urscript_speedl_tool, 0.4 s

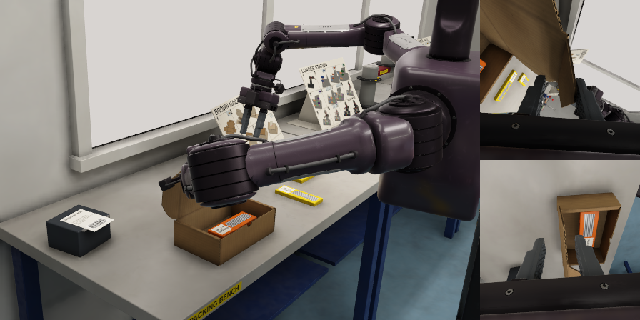R 50 487 1506, -21 95 -25, 80 1 -60, 36. L -66 497 1266, -1 25 97, -31 -92 24, 36. Base. Camera 737, 2 36 93, 100 -4 0

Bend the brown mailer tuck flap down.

speedl(in_tool([-0.001, 0.001, 0.000, 0.00, 0.00, 0.00]), a=5) # right
rq_move(171) # right
speedl(in_tool([0.007, 0.014, -0.093, 0.50, 0.10, -0.36]), a=5) # left
rq_move(172) # left
set_base([0.000, 0.000, 0.000])
